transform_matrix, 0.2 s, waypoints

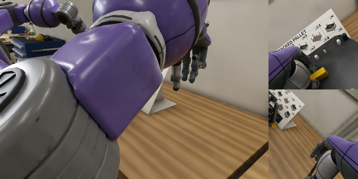R 398 -369 307, 0 0 -100, 95 30 0, 50, tips 15 14 124, 23 79 125, 6 80 126, -10 40 66. L 492 196 243, 3 2 -100, -100 -2 -3, 11, tips 15 -33 124, 24 -59 125, 7 -59 126, -10 -42 56. Base. Camera 44 -641 451, 58 73 -36, 78 -62 0
right matrix: -0.298 0.954 0.000 0.398 0.954 0.298 0.000 -0.369 0.000 -0.001 -1.000 0.307; gripper: 0.050; thumb: 0.015 0.014 0.124; index: 0.023 0.079 0.125; middle: 0.006 0.080 0.126; ring: -0.010 0.040 0.066
left matrix: 0.016 -0.999 0.030 0.492 -1.000 -0.015 0.024 0.196 -0.023 -0.030 -0.999 0.243; gripper: 0.011; thumb: 0.015 -0.033 0.124; index: 0.024 -0.059 0.125; middle: 0.007 -0.059 0.126; ring: -0.010 -0.042 0.056
base: 0.000 0.000 0.000

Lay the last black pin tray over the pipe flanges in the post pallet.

right matrix: -0.298 0.954 0.000 0.398 0.954 0.298 0.000 -0.369 0.000 0.000 -1.000 0.307; middle: 0.006 0.081 0.126
left matrix: 0.021 -0.999 0.035 0.491 -0.999 -0.020 0.028 0.195 -0.027 -0.036 -0.999 0.230; gripper: 0.000; thumb: 0.017 -0.052 0.117; index: 0.022 -0.050 0.122; middle: 0.005 -0.050 0.122
